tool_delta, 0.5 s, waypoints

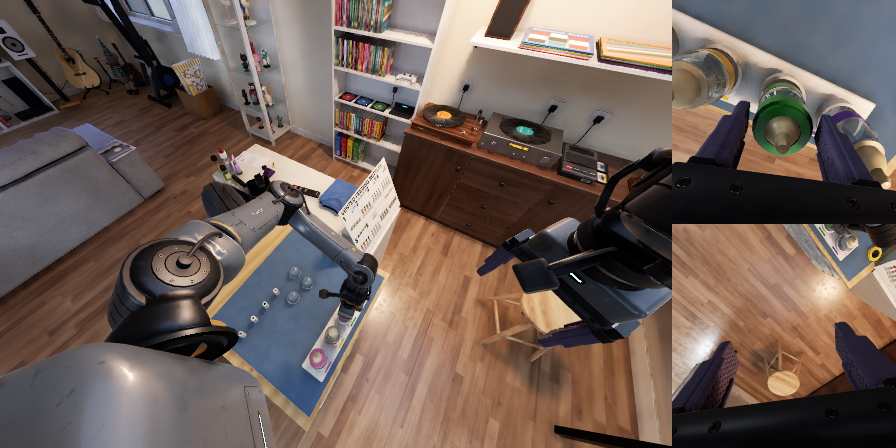R 253 312 97, 0 100 0, -42 0 91, 94. L 36 843 226, -8 100 3, 32 0 95, 64. Base. Camera 1737, 0 81 58, 100 0 0

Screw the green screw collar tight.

R500500499 L499498500505491407500 B500500500
